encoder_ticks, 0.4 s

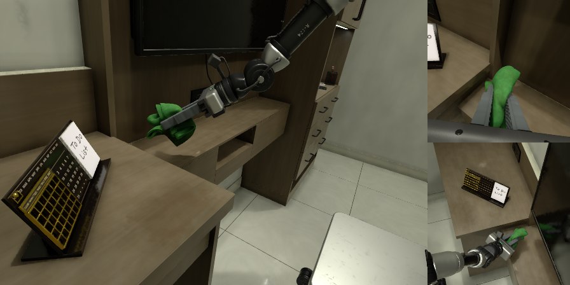R joints 10 55 19 96 144 21 6, 734 151 839, 71 40 -57, 49 -87 0, 21. Torso joints 155. Camera 283 644 1095, 47 -78 -42, -83 -55 10
2158,2671,2267,3140,3681,2287,2113,21,155

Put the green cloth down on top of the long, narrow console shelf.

2150,2817,2237,2957,3706,2265,2108,13,155
